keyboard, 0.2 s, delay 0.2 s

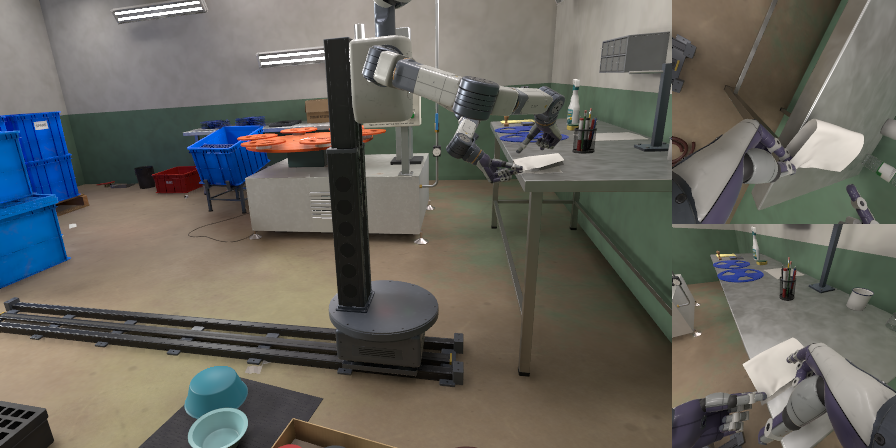R 645 256 1485, -29 84 45, 87 5 48, 72, tips 15 -12 123, 15 105 124, 6 44 74, -10 40 67, -21 39 60. L 618 336 1524, 85 0 -53, -19 -94 -29, 0, tips 16 -39 126, 19 -51 126, 6 -45 63, -10 -43 56, -22 -42 51. Base. Camera 1146, -2 30 95, 100 7 0

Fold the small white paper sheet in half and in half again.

R> d13 r2 w14 k3 e8 l1 x1
